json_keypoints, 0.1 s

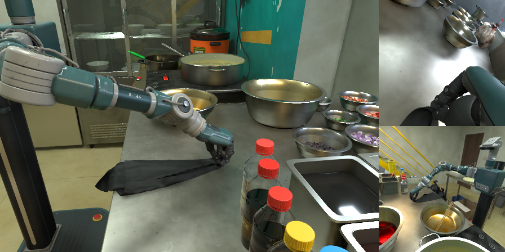R 645 -324 822, 15 2 -99, 99 4 15, 0, tips 15 39 125, 24 48 125, 6 48 126, -10 43 56, -22 42 51. Camera 473 -988 1253, 10 90 -43, 99 -12 0
{"arm": {"points": [626.2, -325.9, 940.3, 634.8, -324.4, 820.2, 654.5, -323.6, 823.3], "thumb": [14.8, 38.6, 125.5], "index": [23.9, 47.9, 125.0], "middle": [6.4, 47.7, 125.9], "ring": [-9.8, 42.7, 55.6], "little": [-22.0, 42.1, 50.7]}}

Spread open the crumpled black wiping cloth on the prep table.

{"arm": {"points": [667.9, -318.1, 939.8, 681.5, -317.0, 820.1, 701.1, -316.1, 824.0], "thumb": [20.9, 81.8, 100.8], "index": [17.1, 29.0, 115.8], "middle": [3.3, 28.2, 112.8], "ring": [-9.9, 42.9, 55.4], "little": [-21.7, 42.1, 50.7]}}
